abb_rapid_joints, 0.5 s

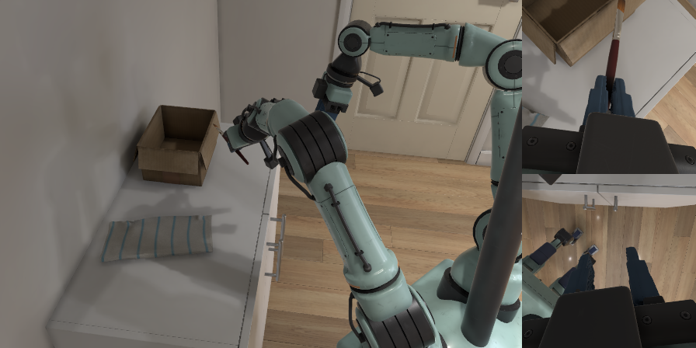R joints -8 14 21 88 -18 71 -28, 374 -56 251, 10 23 -97, 85 -53 -4, 40. L joints -22 27 -6 93 -54 24 45, 536 74 156, 64 -9 -76, -13 -99 1, 9. Torso joints 280. Camera -256 629 877, 59 -48 -64, -61 -79 3
T_ROB_R: MoveAbsJ [-8.1,14.0,21.5,87.6,-18.3,70.9,-27.6], vmax, fine, tool0;
T_ROB_R: g_MoveTo 40.3;
T_ROB_L: MoveAbsJ [-22.4,26.8,-5.6,93.2,-53.6,24.3,44.7], vmax, fine, tool0;
T_ROB_L: g_MoveTo 8.9;
Set_torso [280.1];

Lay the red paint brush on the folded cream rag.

T_ROB_R: MoveAbsJ [-8.1,14.0,21.5,87.7,-18.3,70.9,-27.6], vmax, fine, tool0;
T_ROB_L: MoveAbsJ [-32.9,21.3,-23.2,104.7,-70.2,29.6,81.2], vmax, fine, tool0;
T_ROB_L: g_MoveTo 0.0;
